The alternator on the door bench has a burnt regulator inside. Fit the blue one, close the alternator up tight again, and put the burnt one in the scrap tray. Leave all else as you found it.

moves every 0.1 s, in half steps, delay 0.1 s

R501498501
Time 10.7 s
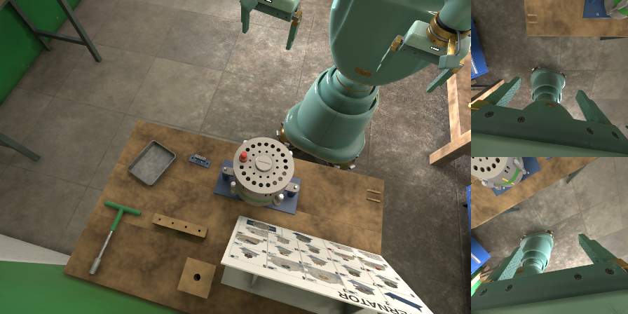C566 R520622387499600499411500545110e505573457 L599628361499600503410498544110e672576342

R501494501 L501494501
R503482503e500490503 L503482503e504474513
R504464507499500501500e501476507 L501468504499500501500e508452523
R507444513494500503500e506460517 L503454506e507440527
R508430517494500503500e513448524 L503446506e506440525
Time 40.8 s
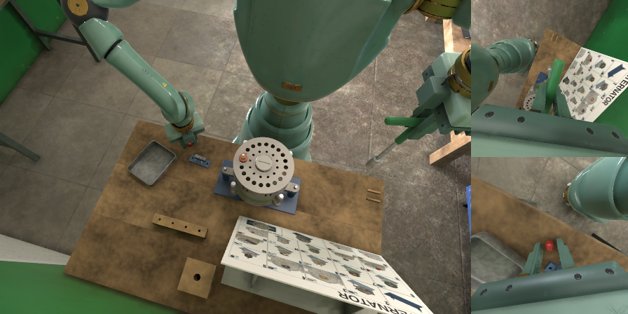C566 R462702350500600501590500545030e417601383 L579604306497600498498498400014e648571318

R500500500
R501496502
R501482502
R502462499500502500492
R509444492500510500500
R519430485500524500500
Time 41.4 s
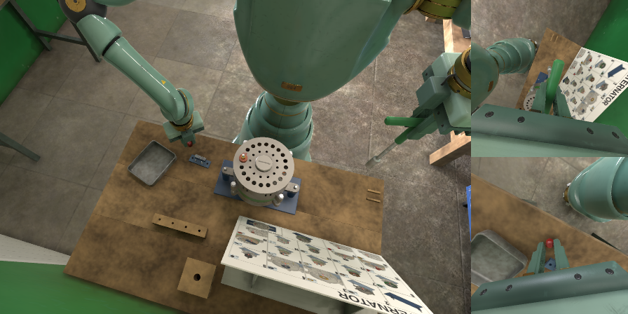C566 R462698350500600501590500544018e416599384 L579604306497600498498498400014e648571318

R532426475500548500500
R543426468500570500500
R552426462503582501500
R555426460503584501500
R556426457500584500500
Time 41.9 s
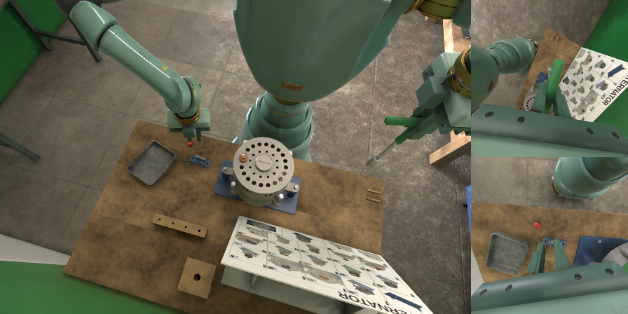C566 R470680343500600501600500499018e416594381 L579604306497600498498498400014e648571318

R556426457500584500500e524488452
R557428459500584500500e530484446
R558428461500584500500
R560428460500584500500
R559432458500584500500
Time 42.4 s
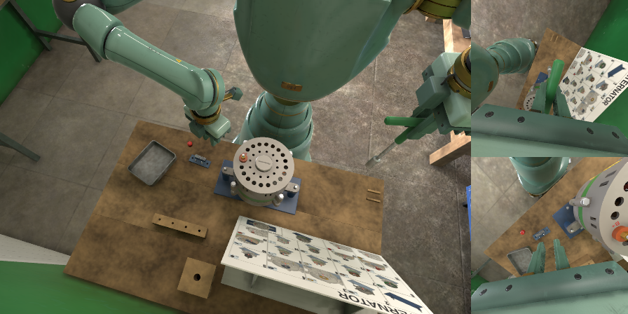C566 R484660333501600501571500430018e423591368 L579604306497600498498498400014e648571318

R561440459500584500500
R564452455500584500500
R564474455500578500500
R559492458500568500500
R538504474499540498500
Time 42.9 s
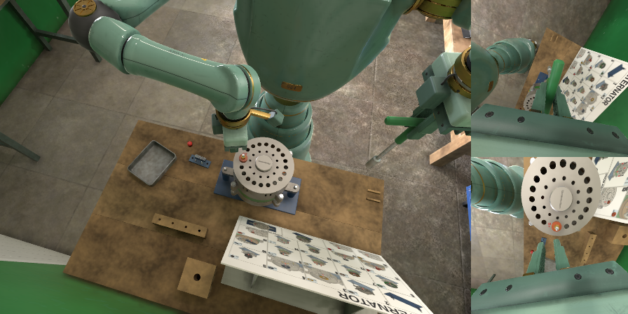C566 R500647322500600500505500400018e436591353 L579604306497600498498498400014e648571318

R514508489
hold
R498502501
hold
hold
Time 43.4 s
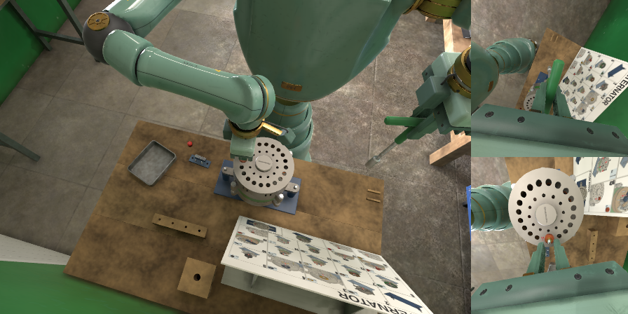C566 R505648319501600500487500401018e441593350 L579604307497600498498498400014e648571318

hold
hold
R499504503500486500500
R499508503500470500500
R498514501500452500500
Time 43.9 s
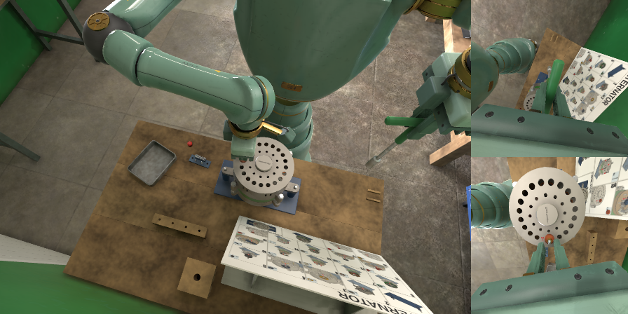C566 R505649319501600500494500400018e441593350 L579604306497600498498498400014e648571318

R498518501498444501500
R500520500498456501500
R501518502500476500500
R501512502
R498508501500498500500
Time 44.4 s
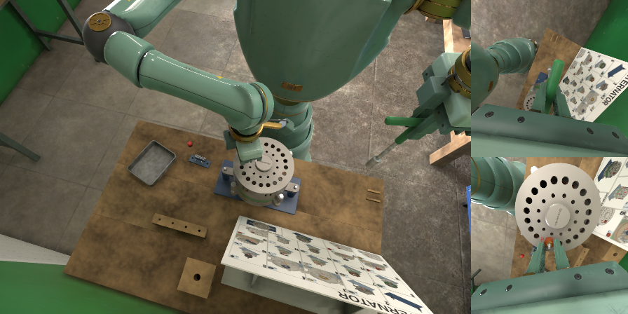C566 R505653318501600500528500404018e441593350 L579604306497600498498498400014e648571318

hold
R500500500500500500482
hold
hold
hold
R500498500500492500500
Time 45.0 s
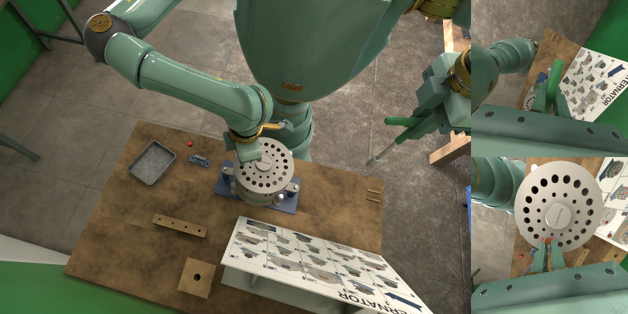C566 R505654318501600500528500404009e441593350 L579604306497600498498498400014e648571318

R500498500500456500500
R500498500500416500500
R501498502500394500500
R501498502500392500500
R501498502500392500500
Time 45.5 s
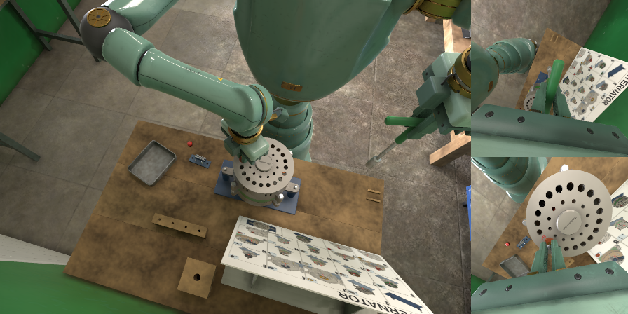C566 R505654318501600501571500429009e441590349 L579604306497600498498498400014e648571318

R499498503500392500500
R499498503500390500500
R499498503500390500500
R499498503500390500500
R499498503500390500500
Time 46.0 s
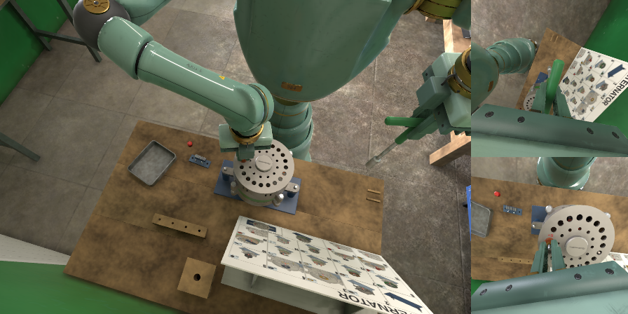C566 R506654317500600501598500520009e442583348 L579604306497600498498498400014e648571318

R500498500500392500500
R500498500502392499500
R499498498500390500500
R500498500500390500500
R500498500500392500500
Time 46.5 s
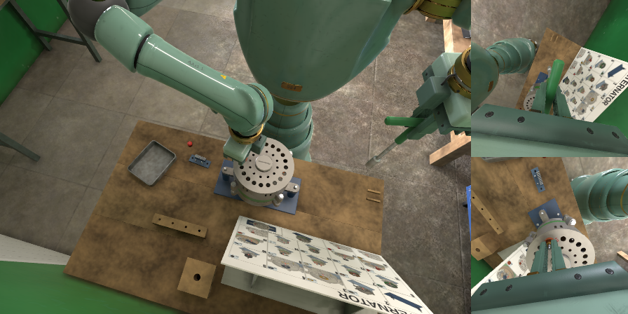C566 R506654318499600501537500593009e444577348 L579604306497600498498498400014e648571318

R500498500500392500500
R500498500500390500500
R500498500500390500500
R500498500500390500500
R500498500500392500500
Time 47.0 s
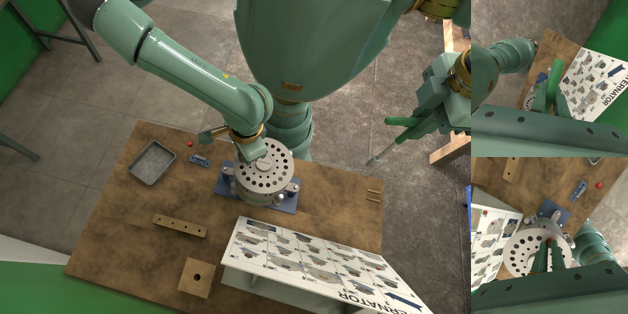C566 R506654319499600500443500582009e446572347 L579604306497600498498498400014e648571318

R499498503500392500500
R499498503500390500500
R501498502500390500500
R500498500500398500500
R500498500500436500500
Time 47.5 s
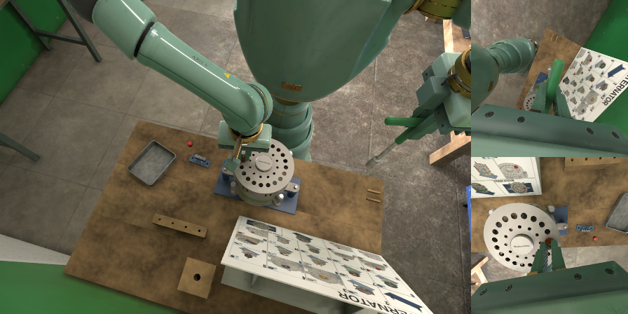C566 R506654319500600499400500497009e448568347 L579604306497600498498498400014e648571318

R500498500500474500515
R500498500500496500509
hold
hold
R501500502498508501500
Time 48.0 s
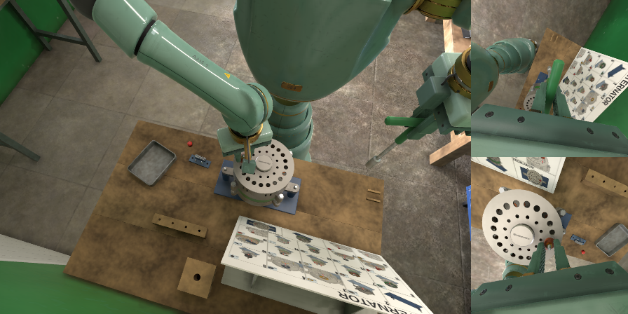C566 R506654319500600500405500469018e448567347 L579604306497600498498498400014e648571318

R499500503498544501500
R499500503500584500500
R500500500500606500500
R500500500500612500500
R500498500500614500500
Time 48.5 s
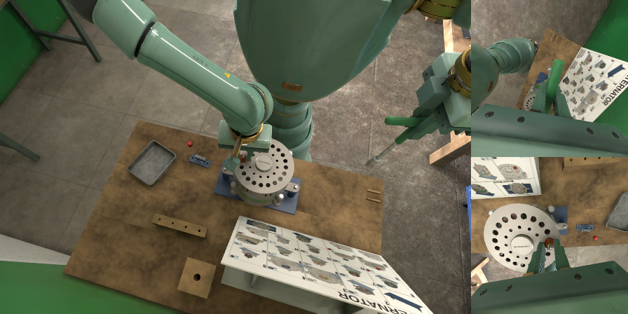C566 R506654319499600499402500518018e447568347 L579604306497600498498498400014e648571318

R501498502500612500500
R501500502500612500500
R500500500500610500500
R498500501500612500500
R500500500498612501500
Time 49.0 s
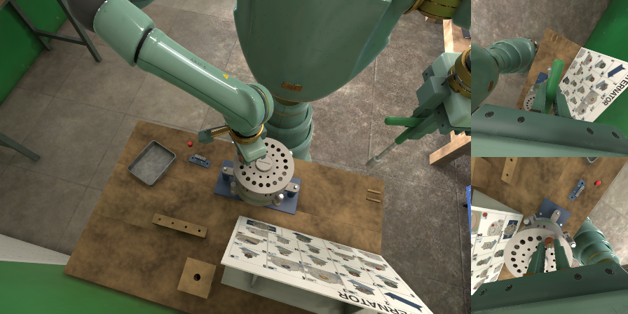C566 R507654318499600501463499593018e446573347 L579604306497600498498498400014e648571318

R501500502498612501500
R501498502498612501500e492516503
R501498502500612500500
R500500500500612500500
R498500501500612500500
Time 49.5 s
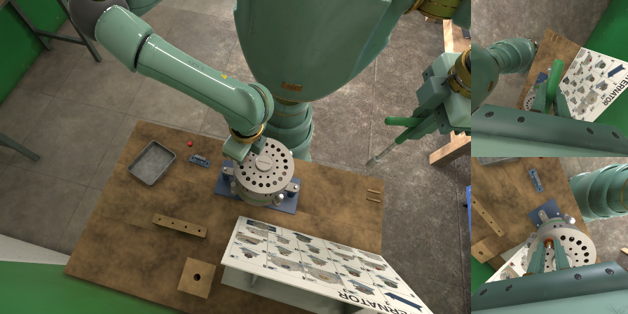C566 R506654318499600501559500581018e444578348 L579604306497600498498498400014e648571318

R498500501498610501500
R501498502498610501500
R501500502500612500500
R500500500500612500500
R500500500500612500500
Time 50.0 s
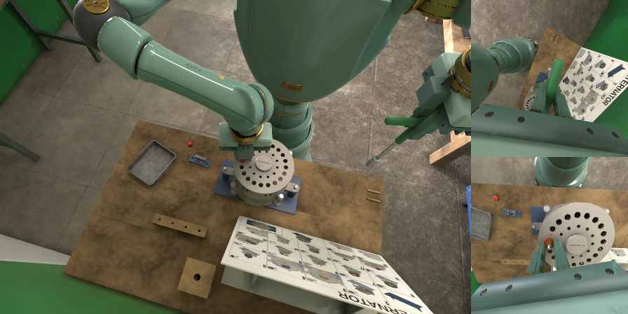C566 R505654317500600501600500493018e442584349 L579604306497600498498498400014e648571318

R501498502498612501500
R499498503498610501500
R501498502500610500500
R501500502500610500500e499522503
R500500500500596500500
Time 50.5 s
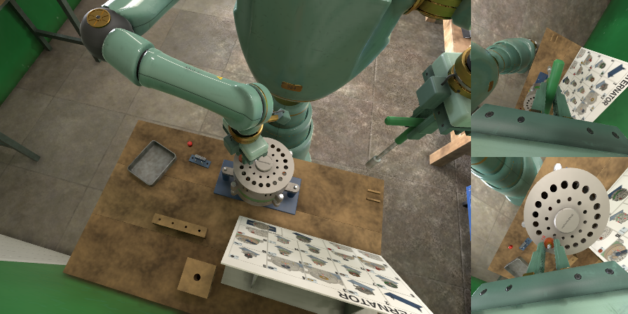C566 R505654318501600500548500412018e441591350 L579604306497600498498498400014e648571318

R500500500500580500500
R499500503500560500500
R499500503500544500500
R498500501500522500500
hold
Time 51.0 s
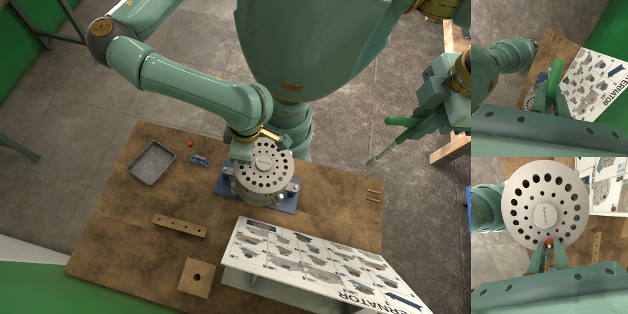C566 R505654319501600500483500401018e441596351 L579604306497600498498498400014e648571318

R501500502
R501500502500500500500
hold
hold
R501498502
R501498502500500500482
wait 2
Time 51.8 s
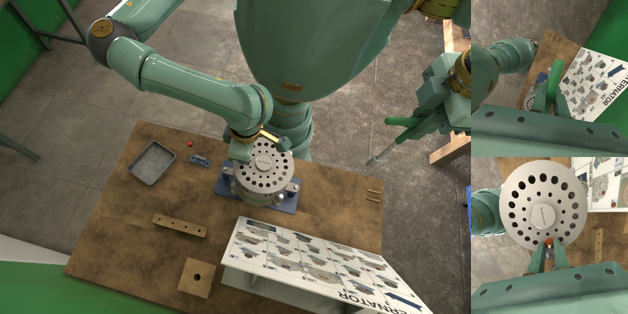C566 R505654319501600500480500402009e441596351 L579604306497600498498498400014e648571318

hold
R501500502500492500500
R501498502500454500500
R501498502500414500500
R502498499500394500500
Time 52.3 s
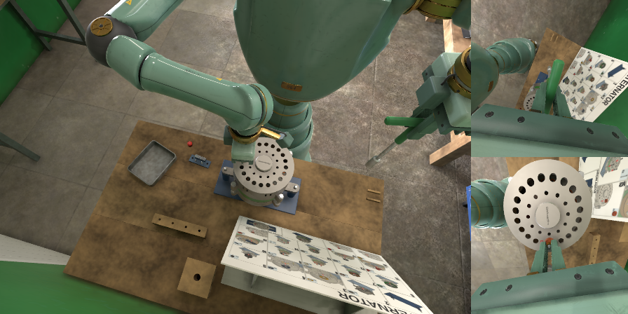C566 R505654319501600500501500400009e441595350 L579604306497600498498498400014e648571318

R500498500500388500500
R500498500499390498500
R501498502499388498500
R500498500500388500500
R500498500500390500500
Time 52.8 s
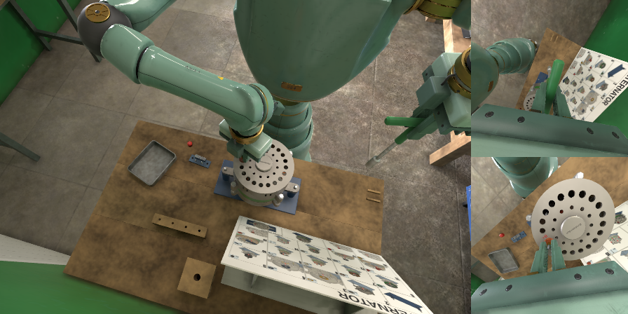C566 R505654318500600501585500447009e442588349 L579604306497600498498498400014e648571318

R500498500499390498500
R500498500499390498500
R501498502500388500500
R501498502500388500500
R501500502500388500500
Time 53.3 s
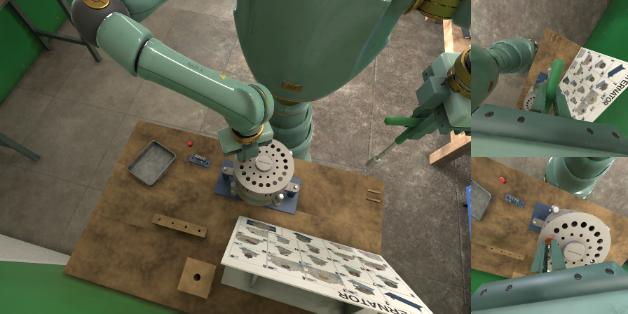C566 R506654317499600501590500543009e443581348 L579604306497600498498498400014e648571318

R501500502500388500500
R500500500500388500500
R500500500502388499500
R500498500502390499500
R498498501500390500500
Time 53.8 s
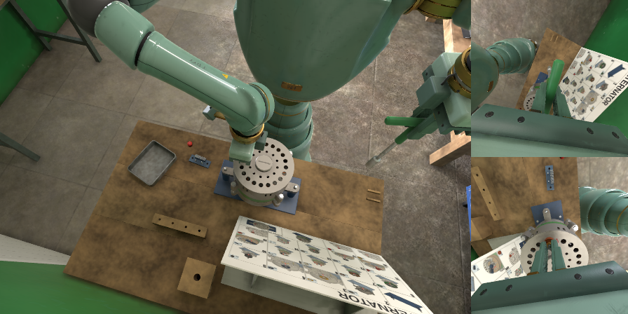C566 R507654318499600500511500599009e445575347 L579604306497600498498498400014e648571318

R501498502500390500500
R501498502500388500500
R500498500500388500500
R498498501502388499500
R498498501500390500500
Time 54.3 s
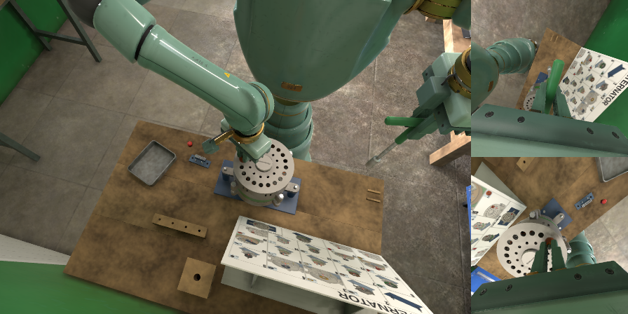C566 R507654319499600499422500563009e447570347 L579604306497600498498498400014e648571318

R501500502500388500500
R501500502500388500500
R500498500500396500500
R500498500501434502500
R500498500501472502514
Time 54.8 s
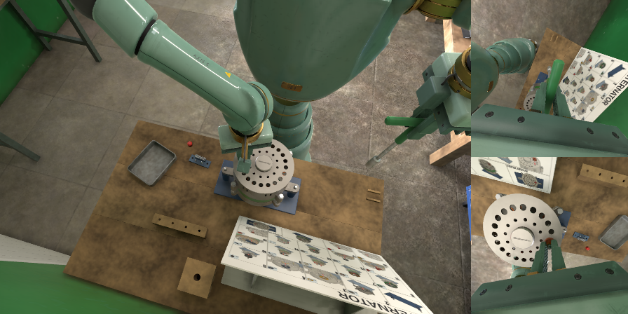C566 R506654319500600499404500473009e448566347 L579604306497600498498498400014e648571318

R499500503500496500509
R499500503500508500500
R500500500500546500500
R500498500500586500500
R500498500500606500500
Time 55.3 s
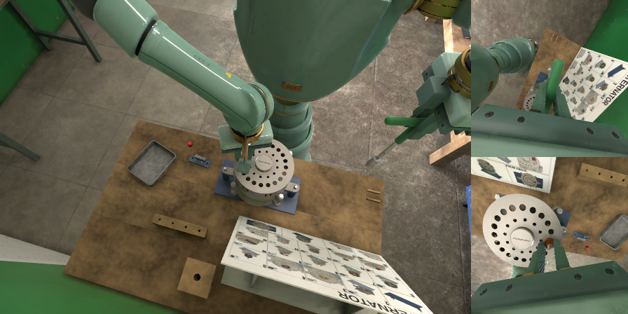C566 R506654319500600499401500489018e449566347 L579604306497600498498498400014e648571318

R500500500500612500500
R500500500498612501500
R499500503498612501500
R499500503499612498500
R499500503499610498500
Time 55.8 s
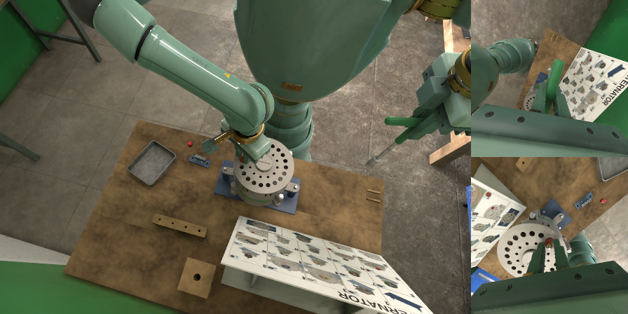C566 R507654319499600500437499578018e447570347 L579604306497600498498498400014e648571318

R500498500500612500500
R501500502500610500500
R501500502500612500500
R501500502500612500500
R500498500500612500500
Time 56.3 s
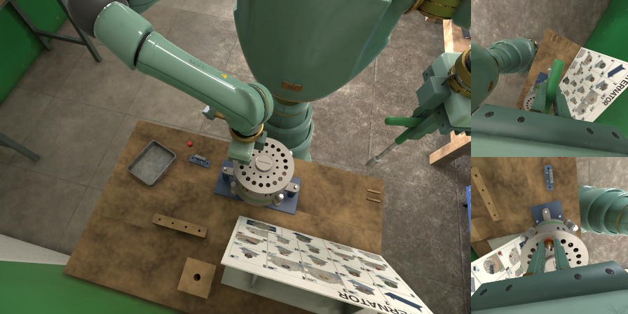C566 R507654318499600501532499595018e444575348 L579604306497600498498498400014e648571318

R498498501498610501500
R499500503498610501500
R502500503500612500500e498516501
R501500502500612500500
R500498500500612500500
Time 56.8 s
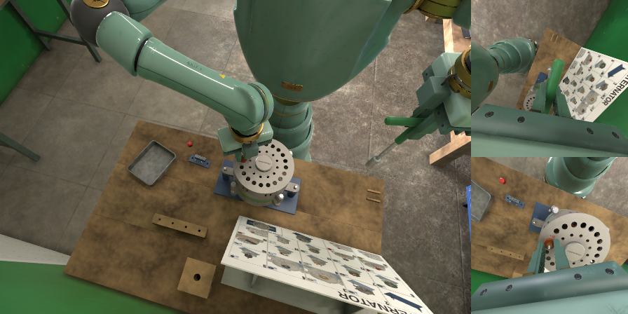C566 R506654318500600501597500523018e443581348 L579603306497600498498498400014e648571318

R498500501500612500500
R500500500500612500500
R500500500500612500500
R500498500500610500500
R498498501500612500500
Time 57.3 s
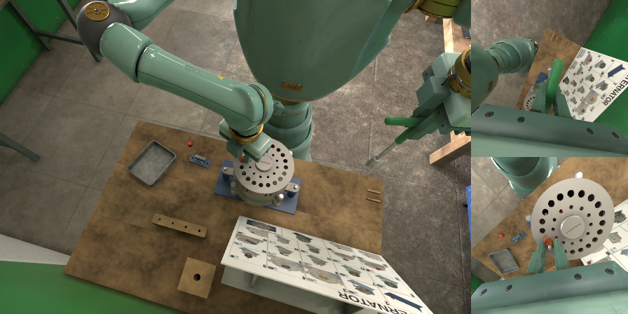C566 R505654318501600501572500430018e442587349 L579604306497600498498498400014e648571318

R499500503500610500500
R501500502500598500500
R500500500501580502500
R500500500501560502500
R500500500498542501500
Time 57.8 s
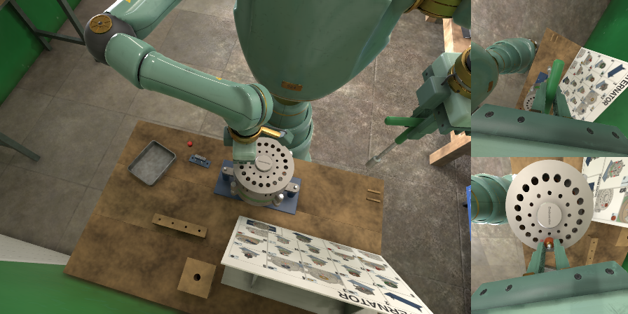C566 R505654319501600500494500400018e441594350 L579604306497600498498498400014e648571318

R501498502498522501500
R499498503500508500500
hold
R500500500
hold
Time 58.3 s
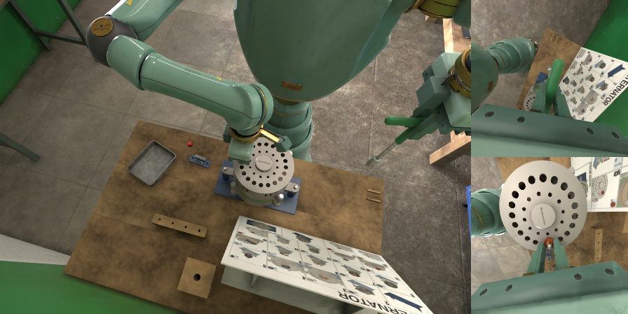C566 R505654319501600500479500402018e441596351 L579604306497600498498498400014e648571318

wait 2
R503500501500498500482
hold
R500498500500500500500
R500498500
R500498500500494500500
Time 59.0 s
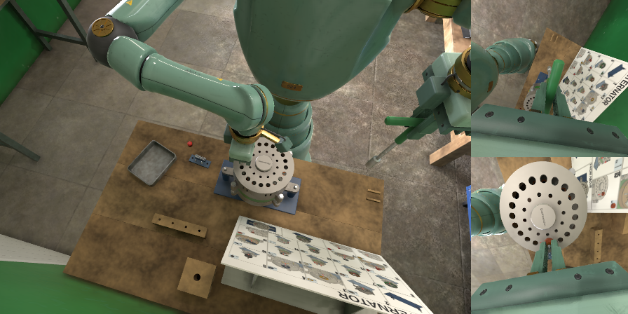C566 R505654319501600500480500402009e441596350 L579604306497600498498498400014e648571318

R501498502500456500500
R501498502500414500500
R501498502500392500500
R501498502500388500500
R498498501499388498500
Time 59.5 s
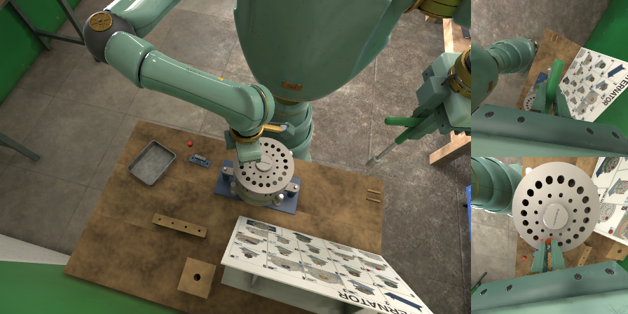C566 R505654318501600501530500405009e442592350 L579604306497600498498498400014e648571318

R498498501499390498500
R498498501500390500500
R501498502500388500500
R501498502500388500500
R501498502500388500500
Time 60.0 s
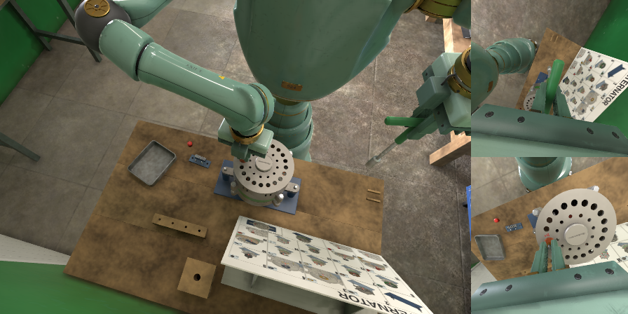C566 R505654317500600501597500474009e442584349 L579604306497600498498498400014e648571318

R501498502500388500500
R501498502500390500500
R500498500500390500500
R500498500500390500500
R500498500500388500500
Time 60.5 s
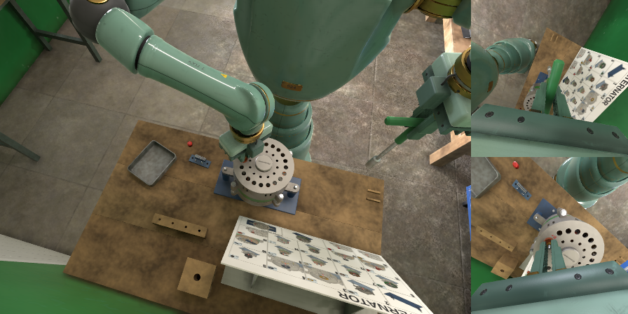C566 R506654317499600501573500568009e444578348 L579604306497600498498498400014e648571318

R501498502500388500500
R501498502500388500500
R500500500500388500500
R498498501500388500500
R498498501501390502500
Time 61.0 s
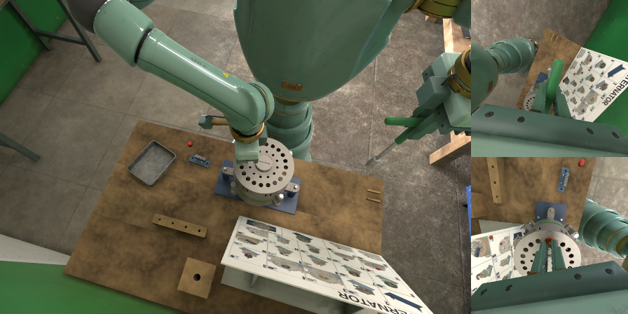C566 R507654318499600500481500598009e446572347 L579604306497600498498498400014e648571318

R500498500501388502500
R502498499500390500500
R501498502500388500500
R501498502500388500500
R500498500500390500500
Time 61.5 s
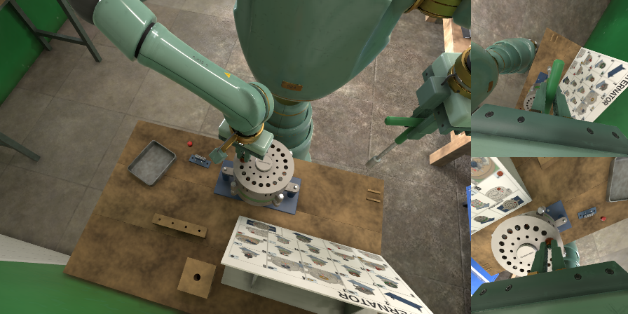C566 R507654319499600499407500537009e448568347 L579604306497600498498498400014e648571318

R500498500500398500500
R499498503500434500500
R499498503500474500515
R501498502500496500509
hold
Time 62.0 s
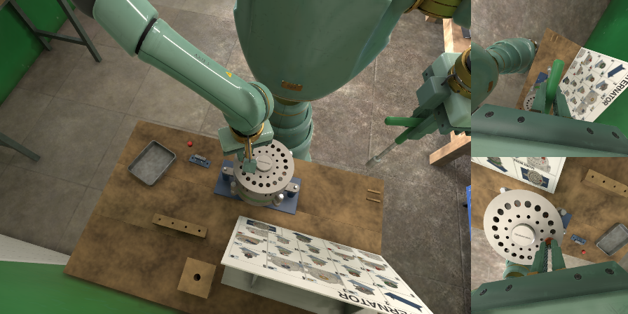C566 R506653319500600499405500468021e449566347 L579604306497600498498498400014e648571318

hold
R498500501500508500500
R498500501500544500500
R500500500500586500500
R500500500500608500500
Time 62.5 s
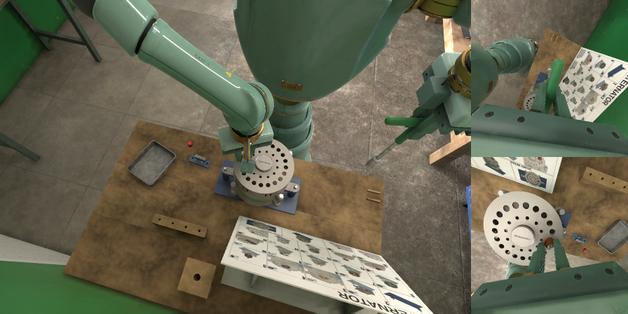C566 R506653319500600499402500480018e449566347 L579604306497600498498498400014e648571318

R501498502500610500500
R501498502500612500500
R500500500500612500500
R500500500500612500500
R498500501500612500500
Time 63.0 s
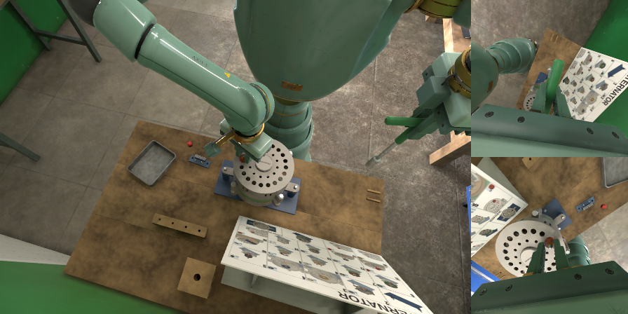C566 R507653319499600500429500571018e447570347 L579604306497600498498498400014e648571318

R500498500498612501500
R499500503498610501500
R501500502500610500500
R499500503500612500500
R500498500500612500500
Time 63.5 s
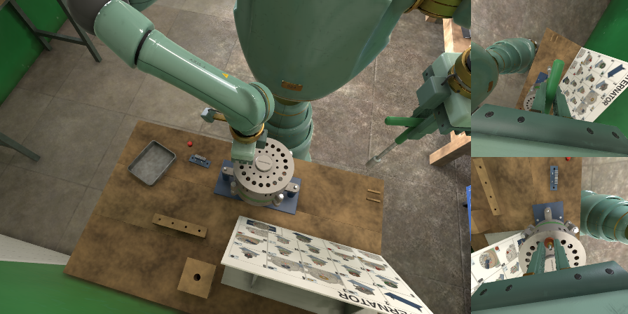C566 R507654318499600501522500597018e445575348 L579604306497600498498498400014e648571318

R501500502498610501500
R501500502498610501500
R499500503500612500500
R498500501500612500500e494518502
R500500500500612500500
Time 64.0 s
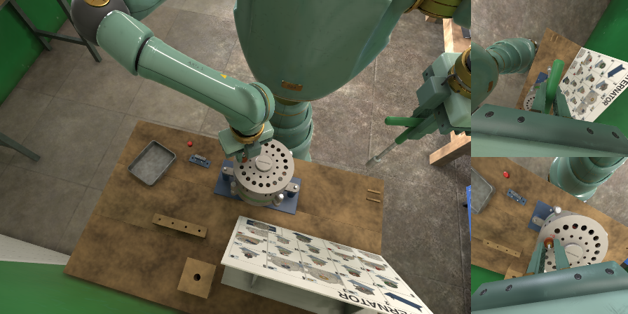C566 R506654317500600501594500533018e443581348 L579604306497600498498498400014e648571318

R500500500498612501500
R500498500498612501500
R501498502500610500500
R501500502500610500500
R498500501500612500500
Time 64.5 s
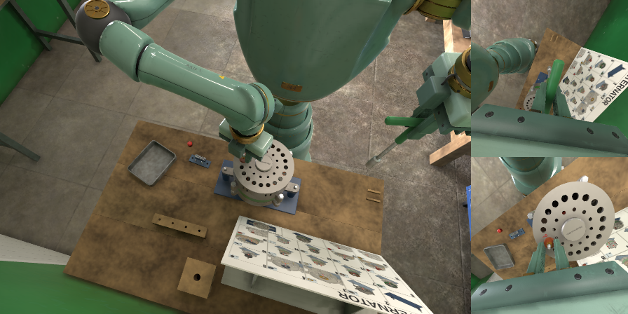C566 R505653318501600501579500438018e442586349 L579604306497600498498498400014e648571318

R498500501500608500500
R501498502500598500500
R501498502500582500500
R501498502500560500500
R501500502500542500500
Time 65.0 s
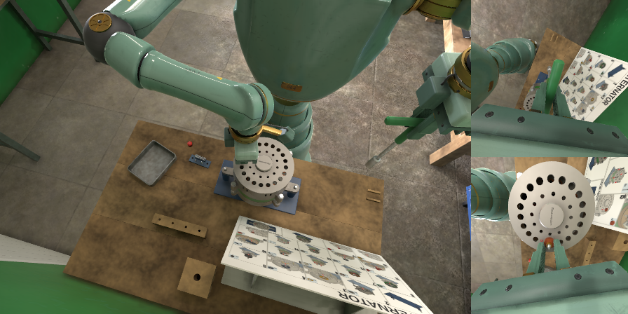C566 R505653318501600500500500400018e441593350 L579604306497600498498498400014e648571318

R500500500498522501500
R500500500500508500500
hold
hold
hold
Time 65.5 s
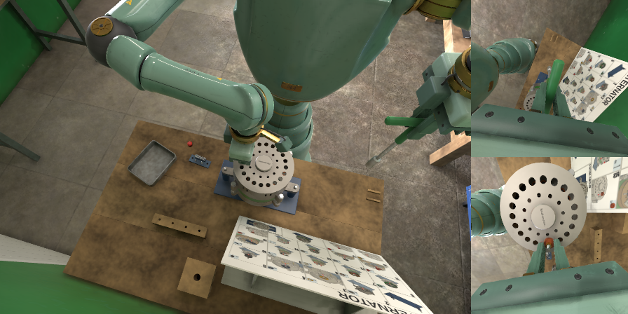C566 R505653318501600500480500402018e441595350 L579604306497600498498498400014e648571318

R499500503
R500500504500500500482
hold
hold
hold
R501498502500492500500
